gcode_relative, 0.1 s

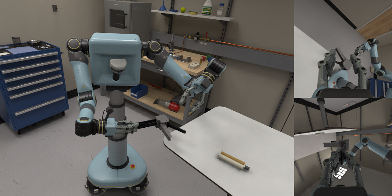R 529 105 85, -19 97 -14, -98 -18 5, 3. L 560 319 211, 44 -64 -63, -37 -77 52, 45. Camera 1250 48 619, -88 12 -47, 11 99 6

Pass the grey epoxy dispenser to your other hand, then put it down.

T1 G91 G1 X6.4 Y-0.9 Z-1.3 A0.0 B0.0 C0.0 S0.0
